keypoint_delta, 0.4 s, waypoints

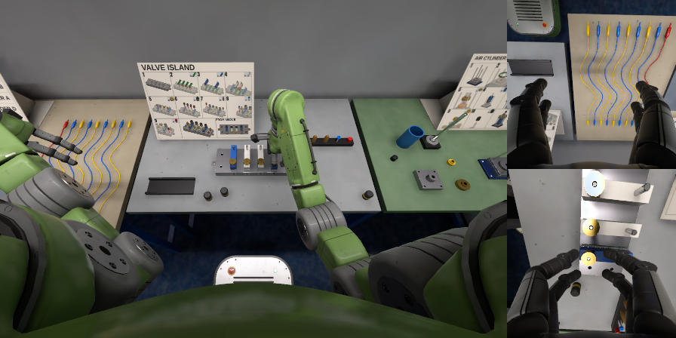R 82 651 394, -1 100 0, -11 0 99, 34, tips 18 -25 147, 18 25 147, -18 24 147, -18 -25 147. L -573 500 305, 0 100 0, -100 0 0, 126, tips 18 74 147, 18 -74 147, -18 -74 147, -18 74 147. Base. Head 0 62. Camera 752, 0 88 47, 100 0 0

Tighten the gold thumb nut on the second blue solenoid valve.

R503500508531501520469501479t500500500i500500500m500500500r500500500 L500500500 B500500500 E500500
